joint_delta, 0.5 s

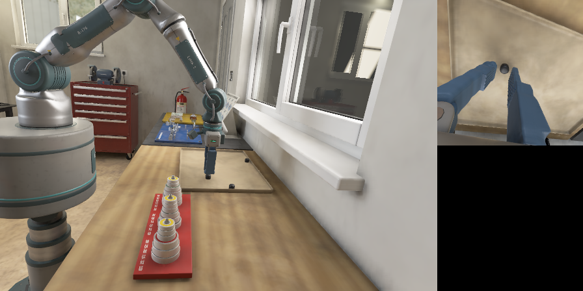R joints 32 47 98 6 36 -14, 522 -294 841, 3 6 -100, 39 92 6, 27. Torso joints 200. Base. Camera 115 -991 1156, 51 81 -27, 86 -51 9

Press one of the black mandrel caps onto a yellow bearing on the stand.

R499524498504477496500 B500500500
